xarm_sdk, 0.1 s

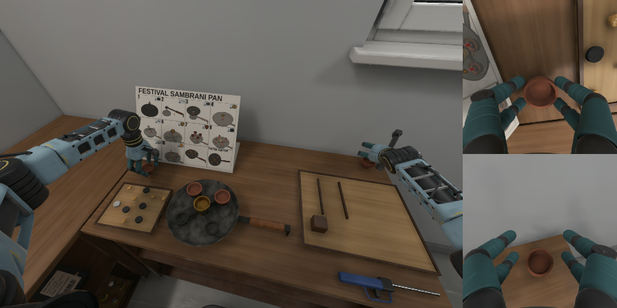R 756 -432 77, 79 -23 -57, -28 -96 0, 66, tips 19 -41 131, 19 41 131, -19 42 131, -19 -41 131. L 528 444 34, -1 0 -100, -98 18 1, 41, tips 19 28 131, 19 -29 131, -19 -29 131, -19 29 131. Base. Head 12 45. Camera 134 17 585, 69 15 -71, 21 -98 0
right.set_servo_cartesian([755.6, -431.7, 77.3, 179.9, -55.0, -16.0])
right.set_gripper_position(502)
right.move_thumb(18.6, -41.3, 131.1)
right.move_index(18.6, 40.8, 131.1)
right.move_middle(-18.6, 41.6, 131.2)
right.move_ring(-18.6, -41.2, 131.2)
left.set_servo_cartesian([527.7, 444.2, 34.0, 179.6, 0.1, -100.2])
left.set_gripper_position(314)
left.move_thumb(18.6, 28.4, 130.8)
left.move_index(18.6, -29.1, 131.1)
left.move_middle(-18.6, -29.1, 130.9)
left.move_ring(-18.6, 29.0, 131.2)
base.move(0.0, 0.0, 0.0)
head.move(12.0, 44.9)

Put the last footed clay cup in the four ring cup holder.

right.set_servo_cartesian([755.1, -431.2, 61.4, 179.9, -55.0, -16.0])
right.move_index(18.6, 40.8, 131.2)
right.move_middle(-18.6, 41.7, 131.2)
right.move_ring(-18.6, -41.5, 131.2)
left.set_servo_cartesian([527.8, 444.1, 34.0, 179.6, 0.1, -100.2])
left.set_gripper_position(248)
left.move_thumb(18.6, 23.4, 130.8)
left.move_index(18.6, -24.1, 131.1)
left.move_middle(-18.6, -24.0, 130.9)
left.move_ring(-18.6, 24.0, 131.2)
base.move(0.0, 0.1, 0.0)
